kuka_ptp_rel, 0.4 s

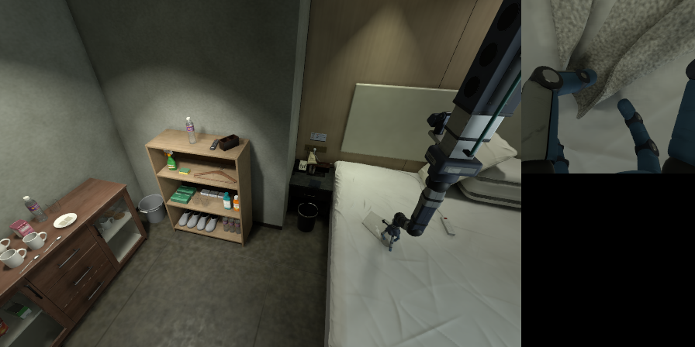R joints 6 -11 78 0 -67 93, 197 -23 16, 0 0 -100, -17 -98 0, 41, tips 0 -28 146, 113 0 130, 0 28 146, -113 0 131. Torso joints 474. Base. Camera -1120 769 1529, 79 13 -60, 16 -99 0

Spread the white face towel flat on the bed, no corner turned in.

PTP_REL {A1 0.00, A2 0.11, A3 -0.36, A4 0.00, A5 0.25, A6 0.00}
GRIP(36.9)
SET_thumb({thumb_x 0.0, thumb_y 2.7, thumb_z -0.1})
SET_middle({middle_x 0.0, middle_y -3.1, middle_z 0.4})
